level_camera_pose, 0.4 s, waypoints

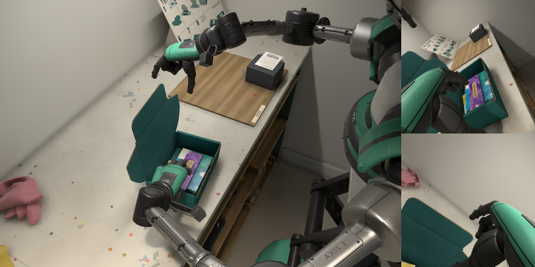R -58 583 792, -19 98 7, -92 -20 34, 60, tips 15 -3 124, 15 100 125, 6 44 74, -10 40 67, -21 39 59. L -32 780 588, 9 94 33, -26 34 -90, 86, tips 15 1 124, 21 -100 125, 4 -100 125, -13 -101 122, -27 -97 106. Base. Camera 906, 2 70 72, 100 -2 0
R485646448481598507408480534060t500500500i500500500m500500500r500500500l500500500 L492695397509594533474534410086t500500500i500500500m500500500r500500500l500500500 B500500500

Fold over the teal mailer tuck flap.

R470653446491600503407490534029t500521500i500478501 L491707405512594532468534412048t500480500i500520500m500520500r500518500l500518503
